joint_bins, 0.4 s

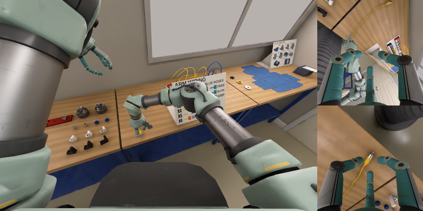R joints 85 -9 -112 73 -112 80 122, 460 123 46, 0 0 -100, -48 88 0, 40, tips 0 -28 147, 24 14 147, -24 14 147. L joints 130 -15 123 78 34 112 -74, 576 253 411, 17 -38 -91, 97 24 9, 45, tips 0 31 147, 27 -15 147, -26 -15 147. Torso joints 457. Base. Head 0 46. Camera 108 2 643, 69 0 -72, 0 -100 0

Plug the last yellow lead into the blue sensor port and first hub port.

119 125 124 118 126 123 123 49 128 135 128 124 126 128 132 125 128 128 128 128 128 128 128 128 80 128 128 128 128 128 128 128 128 128 128 128 128 128 128 128
